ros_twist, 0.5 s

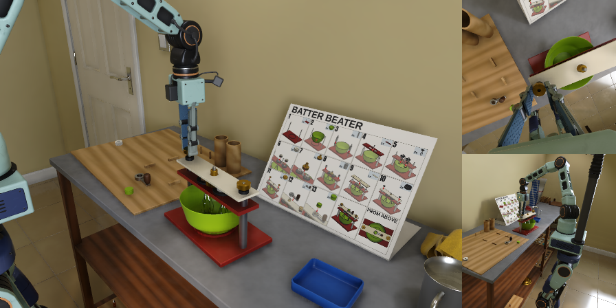R 479 -170 202, 0 0 -100, -25 -97 0, 30. Base. Camera -59 -905 559, 63 67 -39, 73 -68 0

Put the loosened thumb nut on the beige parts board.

twist: {linear: {x: 0.000, y: 0.000, z: 0.027}, angular: {x: 0.01, y: 0.00, z: 0.02}}
gripper: {position: 0.001}
cmd_vel: {linear: {x: 0.000, y: 0.000}, angular: {z: 0.000}}
